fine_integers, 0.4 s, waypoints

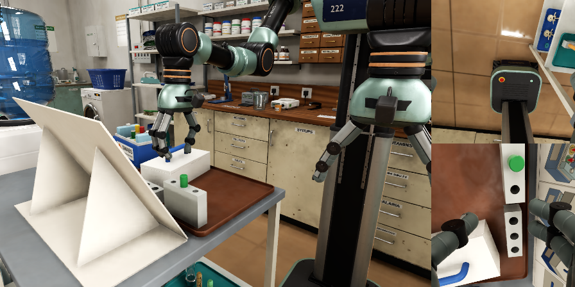R 603 -267 1012, 5 0 -100, 99 -11 5, 47, tips 0 -33 145, 12 32 147, -12 32 146. L 619 131 1038, 0 0 -100, 0 -100 0, 126, tips 0 75 145, 12 -74 147, -12 -74 147. Base. Camera 1034 164 1201, -77 -57 -28, -60 80 0
60290,-26728,101164,23144,20641,585,4742,0,-3273,14528,1152,3170,14679,-1151,3188,14647,61855,13123,103758,-31398,-11,31,12610,0,7513,14545,1152,-7407,14654,-1151,-7407,14654,0,0,0

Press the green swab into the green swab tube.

62349,-22271,99741,23106,20664,624,4724,0,-3274,14524,1151,3181,14672,-1152,3199,14640,61846,13066,103771,-31400,-9,38,12610,0,7516,14543,1152,-7408,14653,-1152,-7408,14653,-1,-68,0
